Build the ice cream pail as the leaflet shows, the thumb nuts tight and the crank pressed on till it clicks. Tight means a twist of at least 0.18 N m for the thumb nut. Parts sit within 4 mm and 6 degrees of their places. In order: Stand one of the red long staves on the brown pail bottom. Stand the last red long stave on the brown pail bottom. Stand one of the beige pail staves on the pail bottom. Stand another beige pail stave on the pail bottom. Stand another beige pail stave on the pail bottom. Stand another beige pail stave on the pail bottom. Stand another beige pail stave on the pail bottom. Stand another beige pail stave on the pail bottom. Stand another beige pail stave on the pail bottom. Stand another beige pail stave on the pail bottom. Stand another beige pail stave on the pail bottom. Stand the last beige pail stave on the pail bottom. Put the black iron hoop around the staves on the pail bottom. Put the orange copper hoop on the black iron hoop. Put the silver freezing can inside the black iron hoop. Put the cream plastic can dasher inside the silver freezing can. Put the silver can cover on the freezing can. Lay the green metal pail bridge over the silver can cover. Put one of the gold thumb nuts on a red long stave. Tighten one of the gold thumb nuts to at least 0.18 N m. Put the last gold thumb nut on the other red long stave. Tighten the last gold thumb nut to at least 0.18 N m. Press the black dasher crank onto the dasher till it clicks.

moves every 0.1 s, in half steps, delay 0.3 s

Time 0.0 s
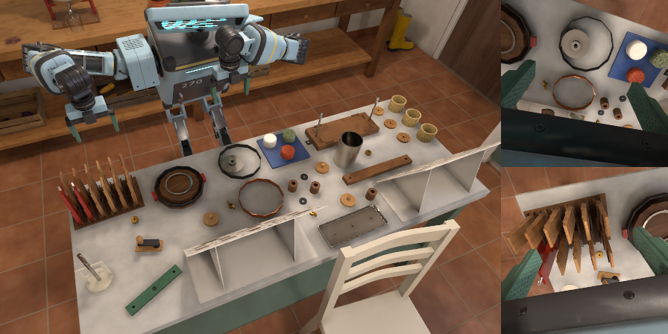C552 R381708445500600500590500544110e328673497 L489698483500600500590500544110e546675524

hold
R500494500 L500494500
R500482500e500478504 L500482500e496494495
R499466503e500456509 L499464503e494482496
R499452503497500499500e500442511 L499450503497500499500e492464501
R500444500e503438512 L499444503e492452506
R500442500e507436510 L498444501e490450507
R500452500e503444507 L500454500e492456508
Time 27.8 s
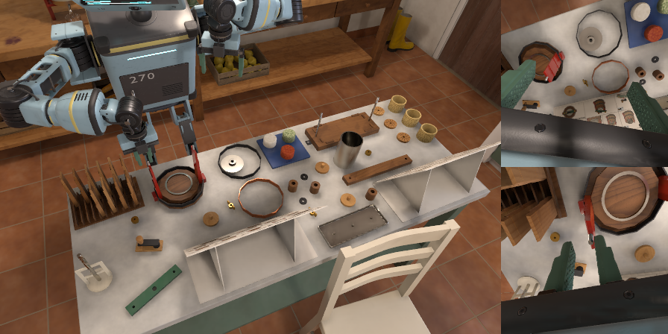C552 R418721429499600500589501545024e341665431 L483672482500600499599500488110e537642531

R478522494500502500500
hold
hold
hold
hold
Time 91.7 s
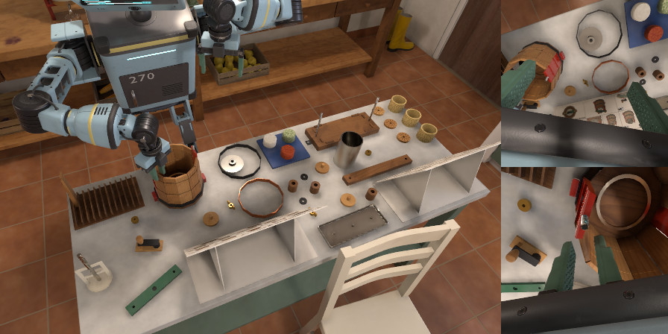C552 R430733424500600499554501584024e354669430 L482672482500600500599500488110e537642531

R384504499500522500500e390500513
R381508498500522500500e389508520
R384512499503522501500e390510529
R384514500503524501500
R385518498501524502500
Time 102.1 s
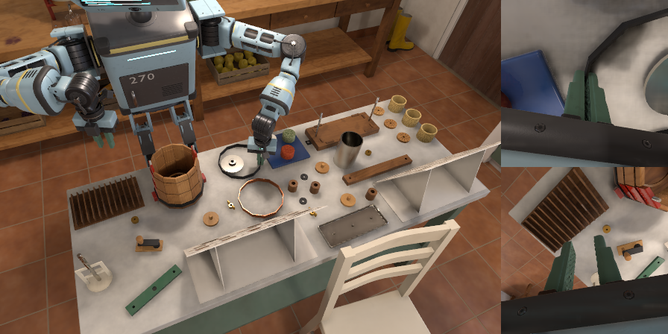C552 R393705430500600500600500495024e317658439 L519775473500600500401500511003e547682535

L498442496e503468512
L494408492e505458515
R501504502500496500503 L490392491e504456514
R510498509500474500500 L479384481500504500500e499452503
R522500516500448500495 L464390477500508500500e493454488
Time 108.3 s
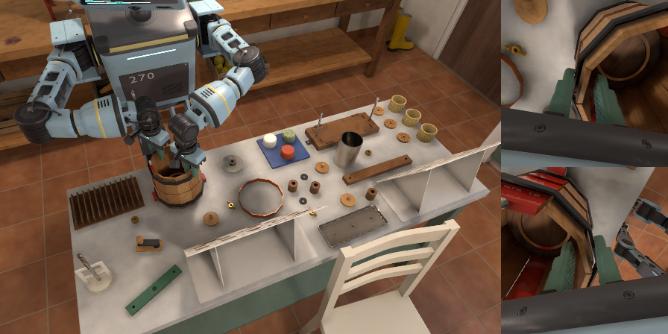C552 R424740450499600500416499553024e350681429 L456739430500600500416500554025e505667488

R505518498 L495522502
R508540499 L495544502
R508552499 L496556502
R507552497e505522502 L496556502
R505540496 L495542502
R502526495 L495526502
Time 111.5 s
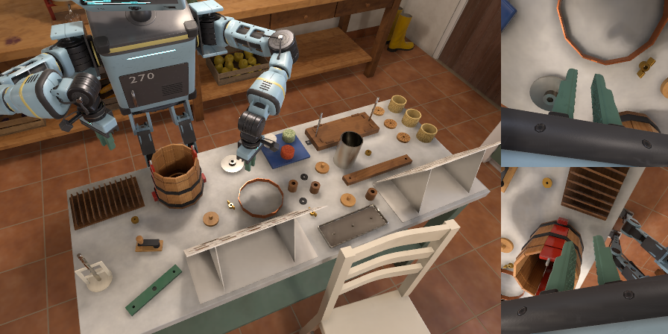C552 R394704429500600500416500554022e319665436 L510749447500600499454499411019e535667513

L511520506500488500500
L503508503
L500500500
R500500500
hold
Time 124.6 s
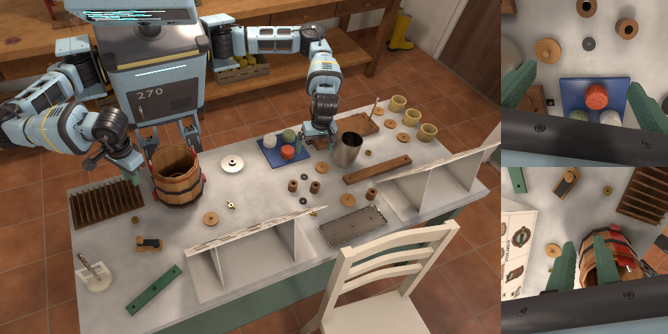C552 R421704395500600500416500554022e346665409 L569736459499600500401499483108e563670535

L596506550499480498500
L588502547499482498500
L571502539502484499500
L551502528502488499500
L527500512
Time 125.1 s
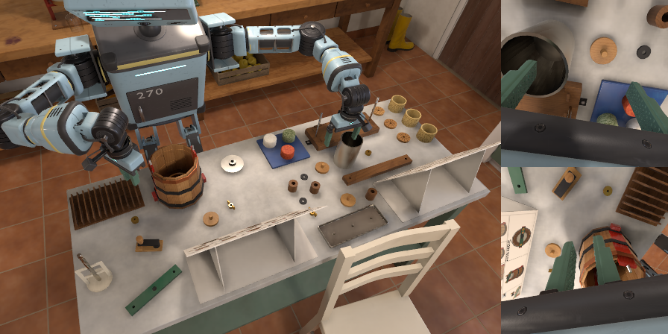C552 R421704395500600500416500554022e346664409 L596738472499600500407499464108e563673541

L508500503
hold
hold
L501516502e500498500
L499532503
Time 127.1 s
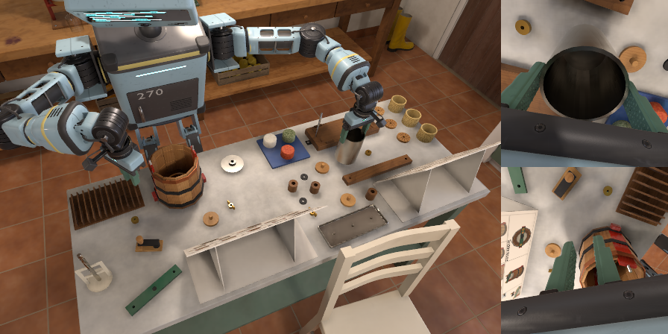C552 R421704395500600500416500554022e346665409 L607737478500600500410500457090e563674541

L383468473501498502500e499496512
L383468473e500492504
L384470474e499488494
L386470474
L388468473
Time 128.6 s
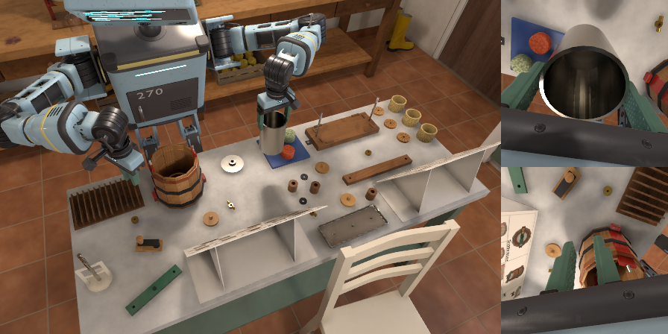C552 R421704395500600500416500554022e346664409 L524705458501600500411501455090e559656526

L387472475e448454422
L388472479e444458426
L388474479e436458428
L387478475e427462427
L387482471e424468431
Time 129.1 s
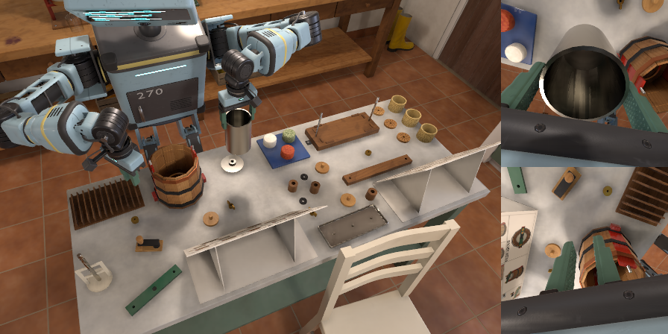C552 R421704395500600500416500554022e346664409 L493697451501600500411501455090e548644505

L387488471e417476431
L385490472e411478436
L386498474e406484441
L403518477498498501500e418498448
L424544481e438512457
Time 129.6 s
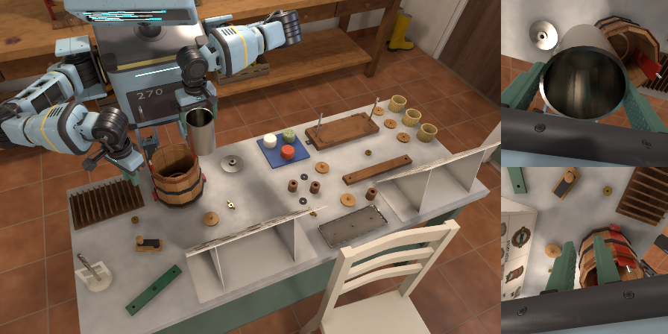C552 R421704395500600500416500554022e346664409 L463692445501600500411501455090e528635485

L461578491e467530464
L489604500e492540471
L503614501e504546474
L504614500e497548473
L502608499
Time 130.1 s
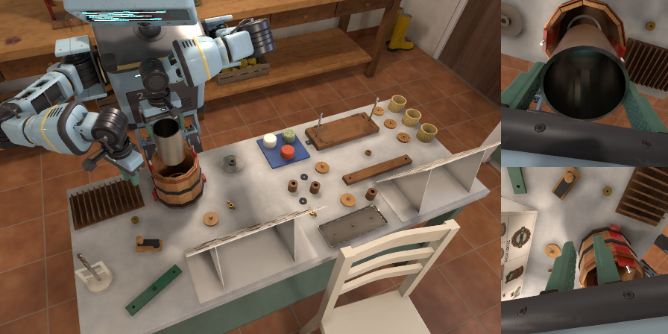C552 R420705395500600500416500554022e346664409 L440701439500600500411500454090e509636472

L500592500
L501562502
L502536504
L501514502
L500504500
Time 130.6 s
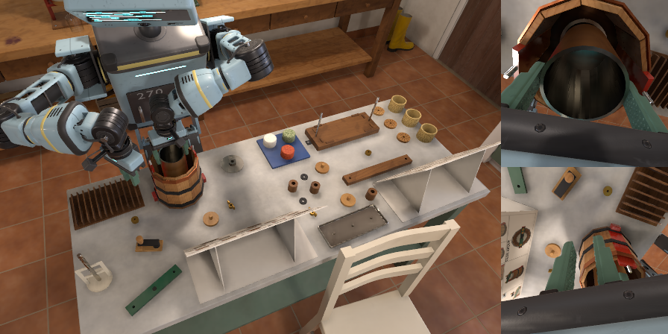C552 R420704395500600500416500554022e346664409 L440731439500600500411500454090e508649465

hold
hold
L499506503503500501500
L499512503
L499514503
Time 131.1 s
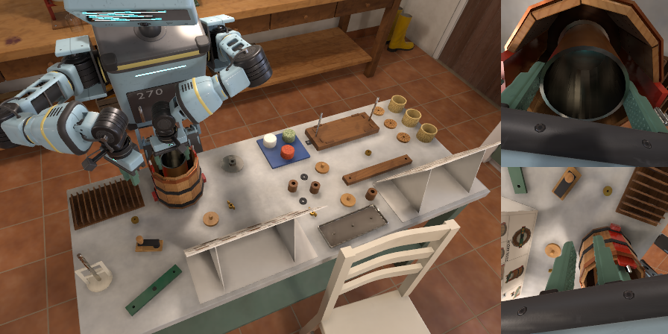C552 R421704395500600500416500554022e346664409 L440736439500600500411500454090e507651464

L500512500
L500514500
L502514499
hold
L500500500
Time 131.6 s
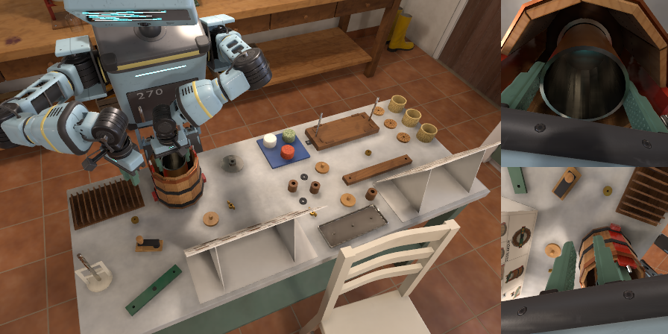C552 R421704395500600500416500554022e346664409 L440739440500600501411500454090e507653463

hold
hold
L500502500500500500514
L500502500500500500510
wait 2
R493506490500508500508 L500486500
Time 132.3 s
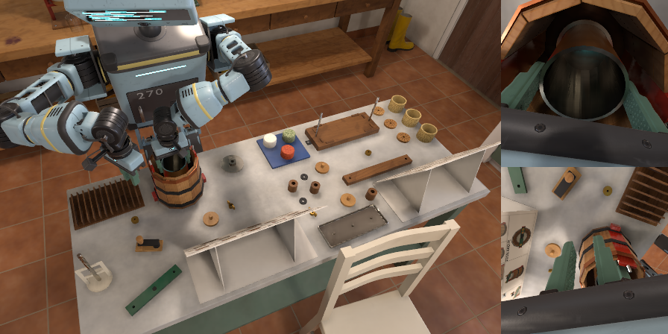C552 R421704395500600500416500554022e346664409 L440741440500600501411500454098e507654462

R480514469500522500500 L500462500
R463524446500538500500 L499436498
R451534423500554500500 L500414496
R441538410500564500500 L519412503
R436538408500566500500e475512507 L547426517
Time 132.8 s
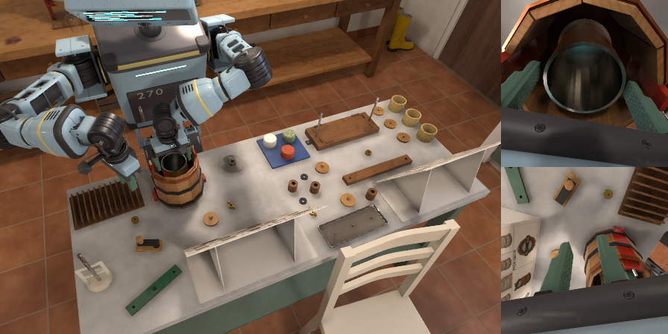C552 R418706391500600500423500563030e345665409 L440736440500600501411500454100e507653463

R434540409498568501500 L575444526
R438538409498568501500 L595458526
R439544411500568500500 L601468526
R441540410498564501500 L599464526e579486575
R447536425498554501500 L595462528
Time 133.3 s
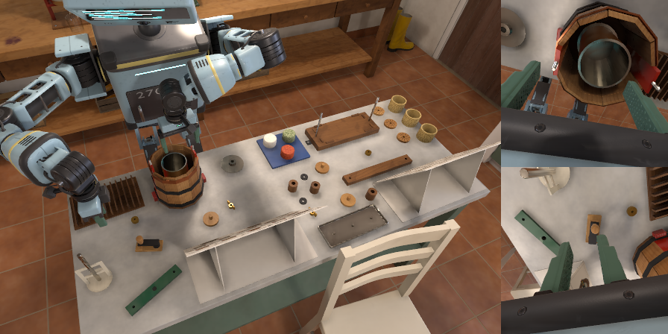C552 R401716367500600500472500596030e338669411 L452716443500600500411500454100e517642472

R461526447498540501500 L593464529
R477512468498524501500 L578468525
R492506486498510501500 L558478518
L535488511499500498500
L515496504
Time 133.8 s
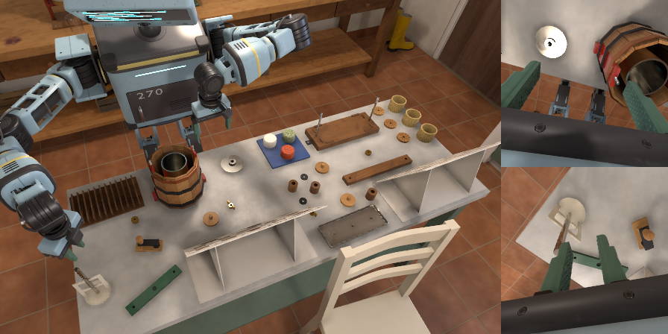C552 R387726348500600500521500598030e341674409 L478707450499600500411500454100e539641492

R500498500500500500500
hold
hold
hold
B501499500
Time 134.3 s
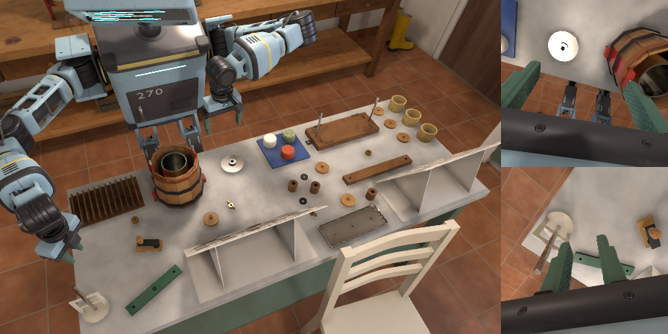C552 R387726347500600500523500597030e341675409 L484704452500600500411500454100e544642500

B509495500
B522489499
R499506494 B533483499
B536481499
B530485499
B516492499
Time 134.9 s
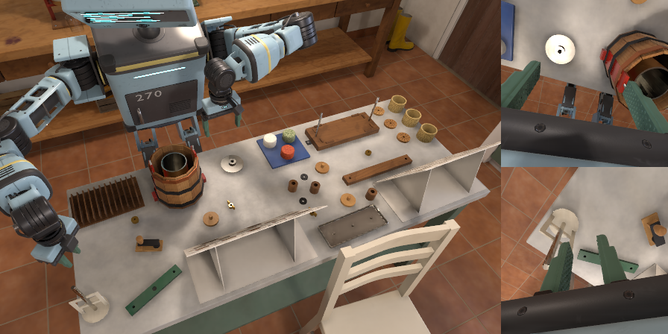C552 R386725342500600499523501597030e341675405 L483704447500600499411500454100e544641495

hold
hold
hold
hold
hold
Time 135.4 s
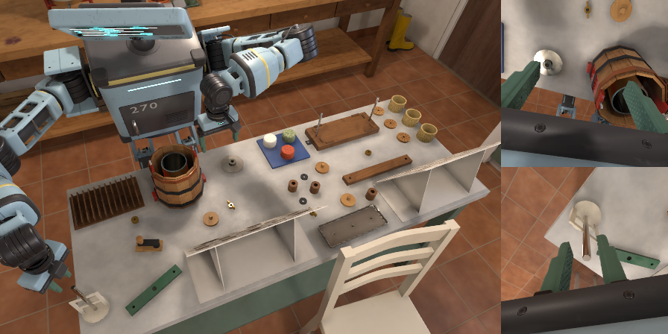C552 R385726329500600500524500597030e339675391 L482704434500600500411500454100e543641480

hold
hold
hold
hold
R512502493500524500500 L520500506500516500500
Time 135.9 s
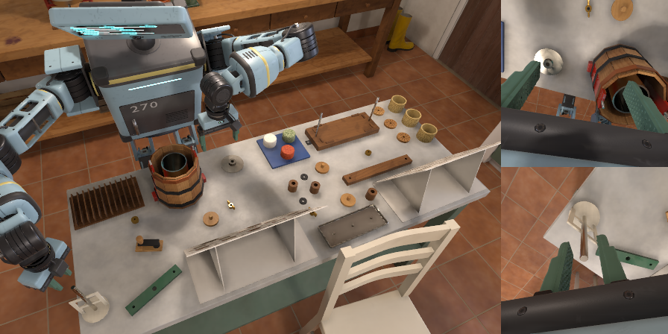C552 R385726330500600500524500597030e339675392 L482704434500600500411500454100e543642481

R525502487500548500500 L543500518500534500500
R529500487500554500500 L568502531500552500500
R526498489500546500500 L580504537500560500500
R515500494500528500500 L566502532500552500500
L544500520502538499500
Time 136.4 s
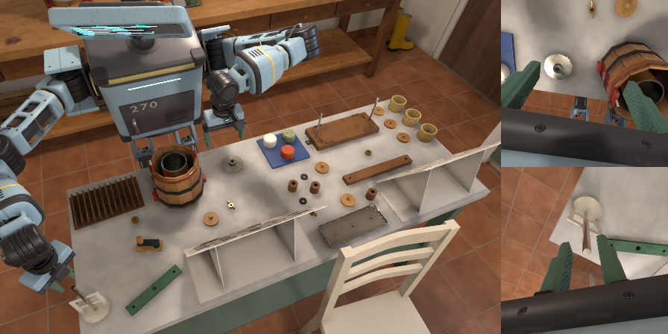C552 R388726328500600500545500589030e343675391 L488704437500600500405500470100e546644485

L519500509502520499500
hold
hold
hold
R498520501
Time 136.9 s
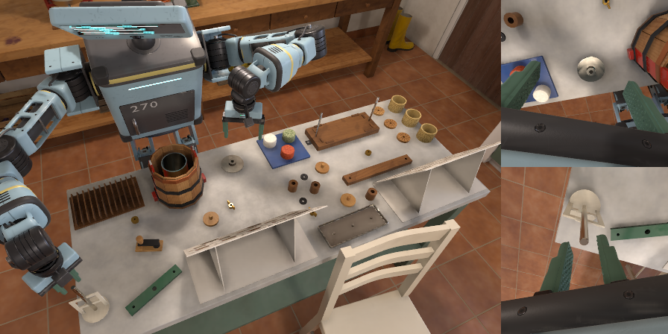C552 R390726327500600500560500580030e347675390 L501705442500600500400500505100e554651498

R498540501 L500500500
R498560501
R500564500e496524502
R501560502e498520501 Le501494502
R501546502
R503532501
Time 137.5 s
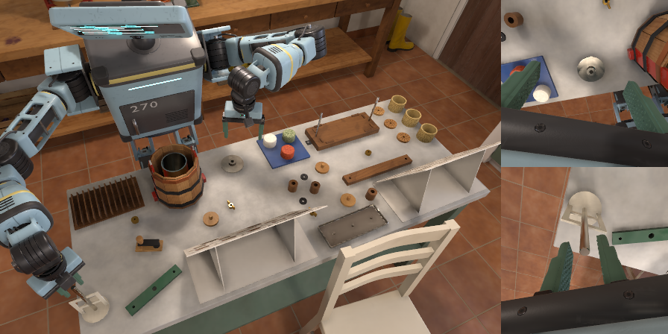C552 R390734327500600500559500580030e346679390 L501705442500600500400500505100e554651498

R501522497
R499512498
hold
hold
R500498500499500498470
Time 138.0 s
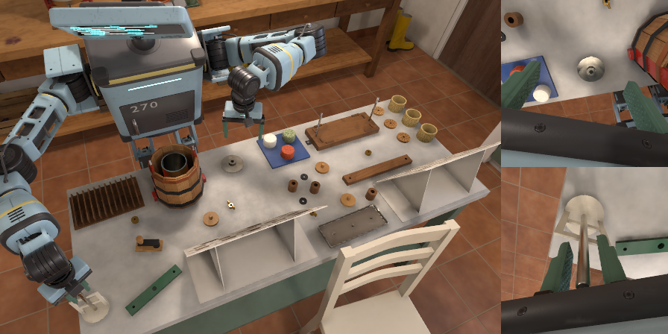C552 R390745327500600500559500581030e347684390 L501705442500600500400500505100e554651498

hold
R500500500500500500500
hold
R502496499
R502478499
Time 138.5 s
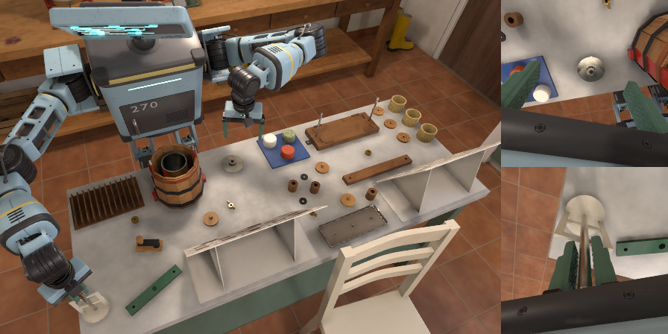C552 R390746327501600500559500580012e346684390 L501705442500600500400500505100e554651498

R501452497
R499426498
R498408501
R499394503
R501390502e507444501
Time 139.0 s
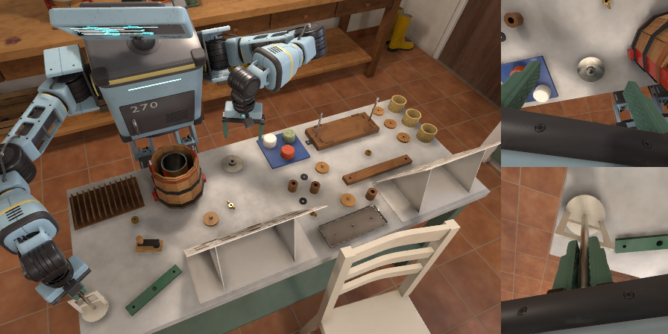C552 R390741327500600500559500581011e347682390 L501705442500600500400500505100e554651498

R501392502e513444501
R501402502e516452502
R501424502e514464503
R500446500
R500472500
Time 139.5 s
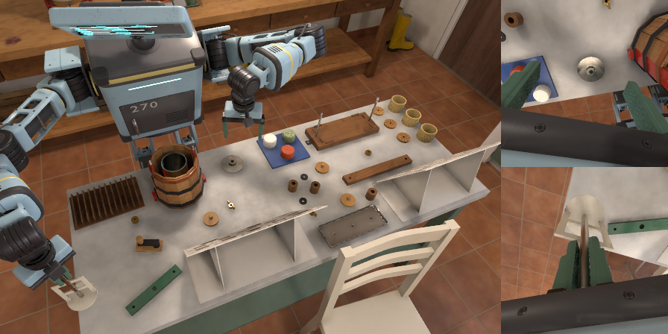C552 R390714327500600500559500581011e347669390 L501705442500600500400500505100e554651498

hold
hold
hold
B498502500
B494506500
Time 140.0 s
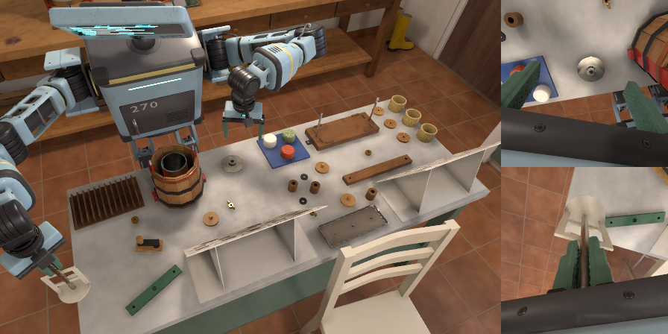C552 R390701327500600500559500581011e350663391 L501705442500600500400500505100e554651498

B487512500
B480518500
B474524500
B469529500
B466532500
B464534500
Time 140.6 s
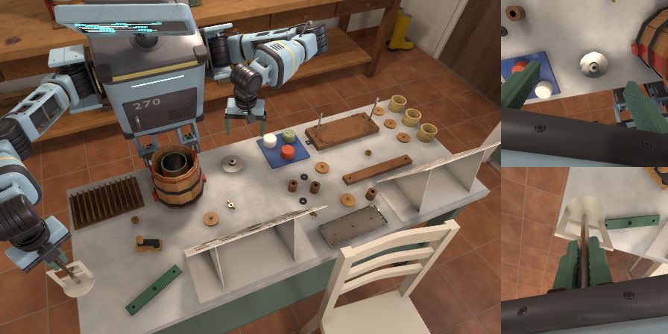C552 R392702333500600500559499581011e352663397 L503705448500600501400500505100e556651505

B463535500
B463535500
B464533500
B467530500
B472526500
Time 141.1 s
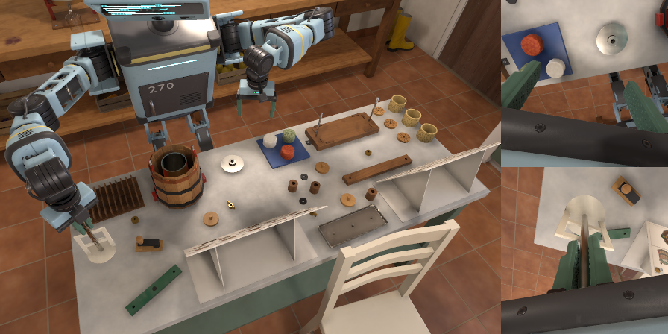C552 R402702357500600500559500581011e361663421 L512705472500600500400500505100e565651528

B478521500
B484515500
B490509500
hold
hold
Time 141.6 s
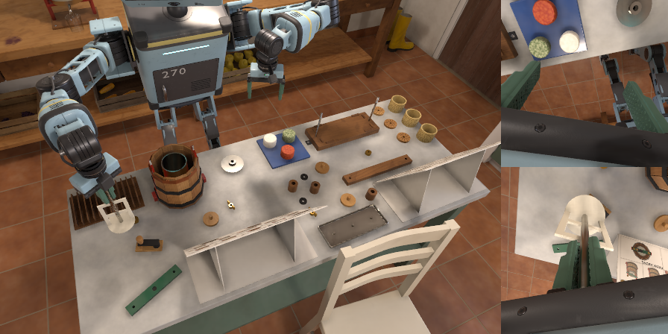C552 R410701379500600500559500581011e369663442 L521705494500600500400500505100e573651549

hold
hold
hold
hold
hold
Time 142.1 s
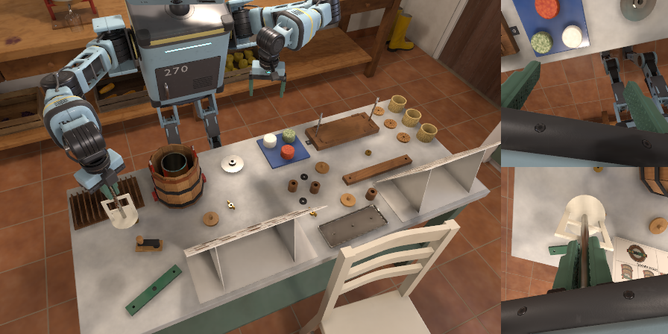C552 R411702381500600500559500581011e370663445 L521705496500600500400500505100e575651552

hold
R511494526
R523486553500498500500
R535476579
R544470594500498500500
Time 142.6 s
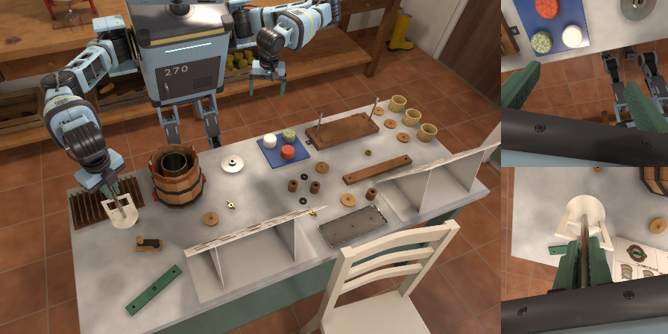C552 R411702381500600500559500581011e371663445 L522705497500600500400500505100e575651552

R548464599500496500500
R549464596502496499500e490478507
R552466598e494460511
R552472598502498499500e503464507
R552484599501496502500e511476504
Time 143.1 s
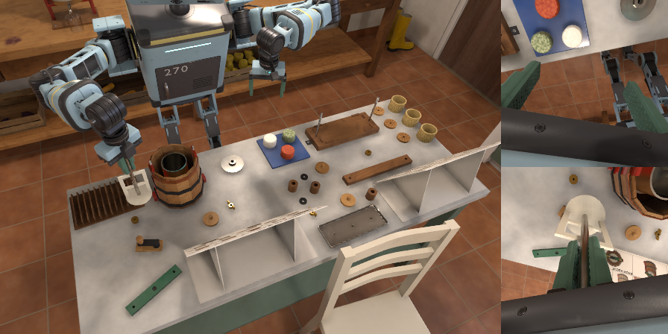C552 R421695402500600499557501582011e362662447 L522705497500600500400500505100e575651553

R552502599501496502500
R547520587
R535554570503498501500
R522556545502498499500
R510548524
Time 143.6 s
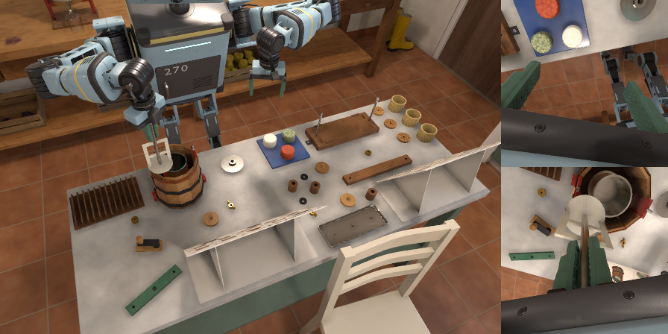C552 R434690428500600499555501583011e363655448 L522704497500600500400500505100e574650553

R502526510
R500508504
hold
hold
R501504502
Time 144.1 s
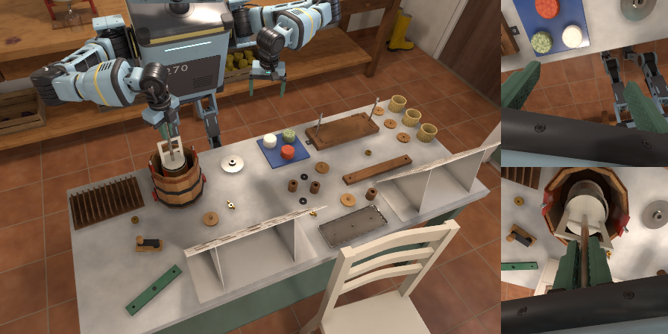C552 R440702439500600500554500584011e364660447 L522705497500600500400500505100e574650553

R501510506
R501512506
R499510503
R498510501
R498512501
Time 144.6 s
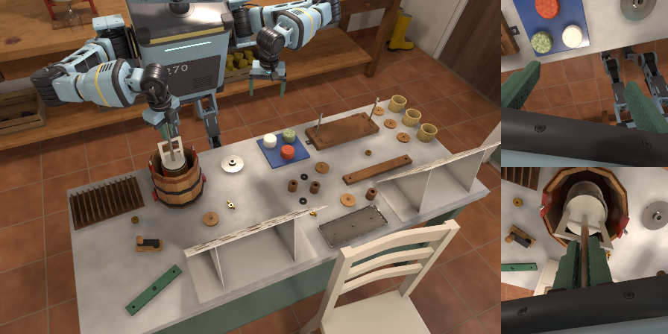C552 R440703440500600500554500584011e364661447 L522705497500600500400500505100e574650553

hold
hold
hold
hold
R500522500e497502499
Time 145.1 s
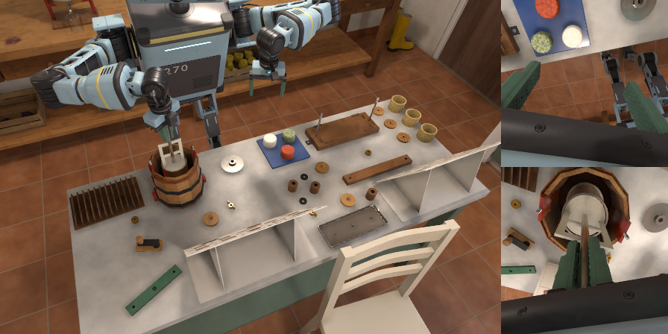C552 R439706440500600500554500584011e363662447 L522705497500600500400500505100e575650553

R498546501
R496562502
R499564503
R503570503
R504568500
R503566501
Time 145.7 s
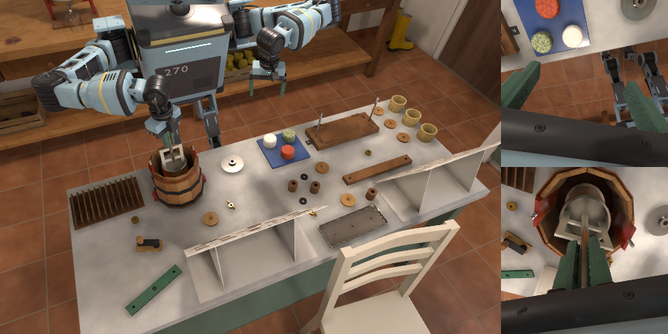C552 R439714440500600500554500584011e363665446 L522705497500600500400500505100e575651553

R498564501e499526498
R498548501e496516500
R498528501
R500512500
hold
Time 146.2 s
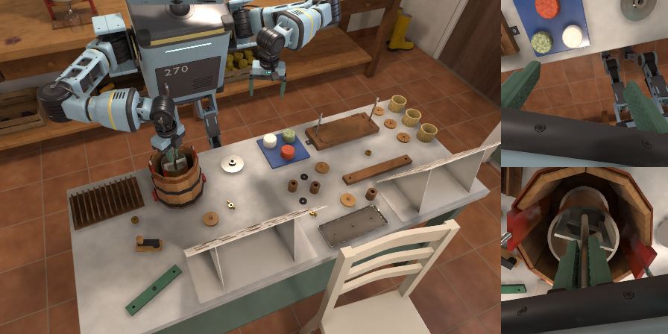C552 R440733441500600500554500584011e363674445 L522705497500600500400500505100e575651552

hold
R500500500500500500514
hold
hold
hold
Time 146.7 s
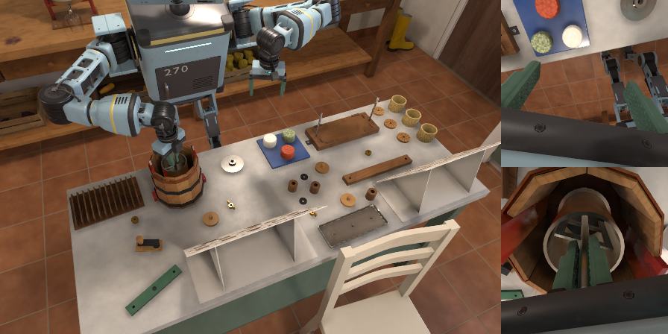C552 R440737441500600500554500584011e363676445 L522705497500600500400500505100e575651553

R500496500
R500474500
R503446501
R508420503500498500500
R517408510500496500518
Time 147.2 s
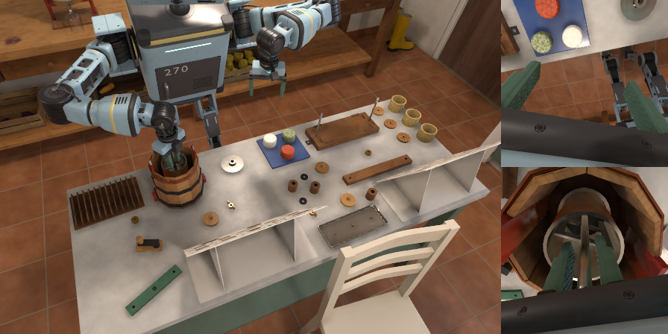C552 R440737441500600500554500584025e363676445 L522705497500600500400500505100e575651552

R548434529500494500500e550460495
R581472550500490500500e579474491
R599498557501488502500e599490492
R601508556500486500500e606498497
R595522552500486500500e599506502
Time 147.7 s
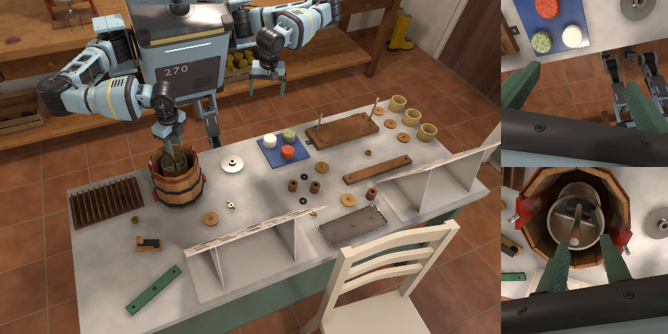C552 R444718443500600500552500585043e368667445 L521705497500600500400500505100e575651552

R586534547500488500500
R571562543500490500500
R557584536499492498500
R550594530501494497500
R551592528501494497500e555548515
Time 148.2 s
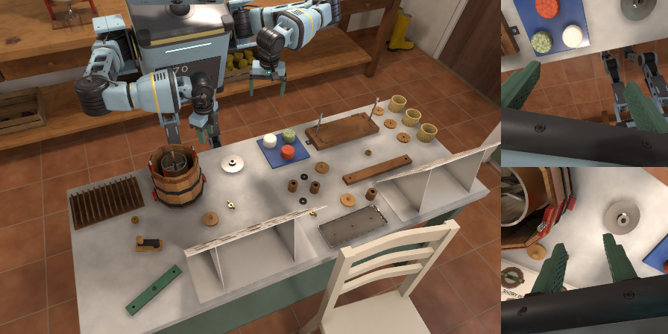C552 R470722458499600500541500591043e395667445 L522705497500600500400500505100e575651552

R553594527500492500500e559546520
R552592523500492500500
R538576518
R522550510499498498500
R509526505
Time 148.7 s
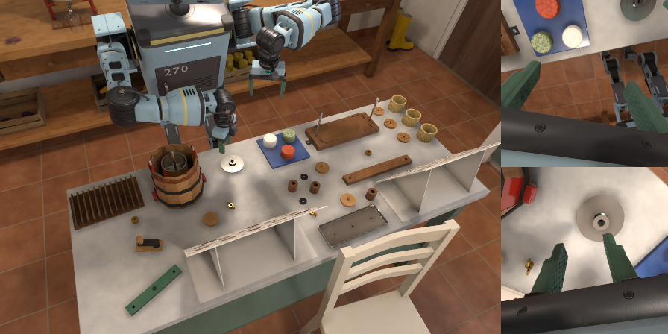C552 R485746466500600500535500594043e411680448 L522705497500600500400500505100e575651552

hold
hold
hold
R500522504
R500546509
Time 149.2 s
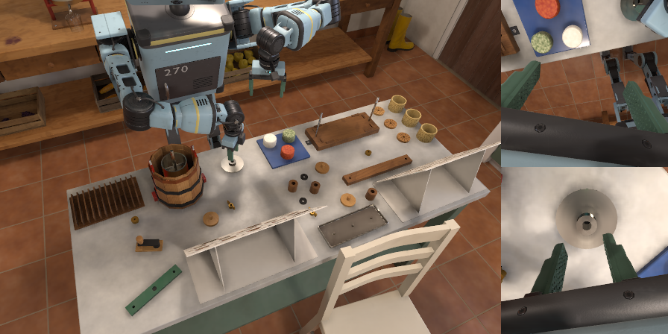C552 R491758469500600500533500595043e418688451 L522705497500600500400500505100e575651552

R497558508
R495554502e501524506
R494544501
R498528501499500498460
R499514503500500500460
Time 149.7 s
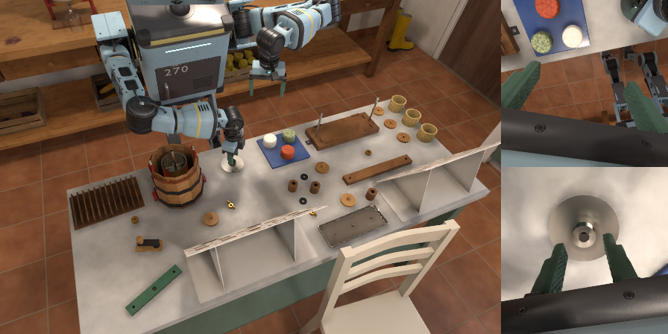C552 R491768471500600500533500594043e418692453 L522705497500600500400500505100e575651552

R501504502500500500463
hold
R500496500
R500470500
R500438500
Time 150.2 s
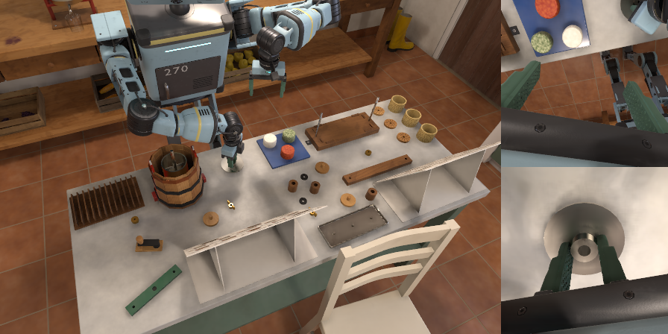C552 R490773471500600500533500594029e418695453 L522705497500600500400500505100e575651553

R496410500
R489394500500498500500e484438483
R474390492500494500500e471432480
R462394482501492502500e456436480
R451396473501490502500e445440480
